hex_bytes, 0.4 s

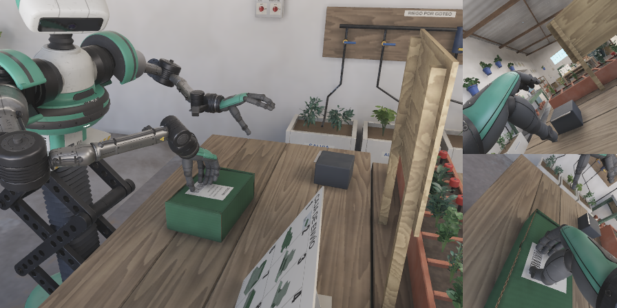R -96 528 987, 1 100 0, 46 -1 89, 35, tips 15 22 124, 21 72 125, 4 71 125, -13 73 121, -27 74 110. L 89 424 1230, 75 61 -24, -58 79 19, 96, tips 15 12 123, 21 -105 124, 4 -106 126, -13 -107 122, -28 -103 103. Base. Camera 1406, 0 41 91, 100 0 0

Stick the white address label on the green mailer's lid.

7A48087E48008008009E480080080080E80180080480C7FF800800800800800800800800800800800800000800800800800800800800800800800800800800800800800800800
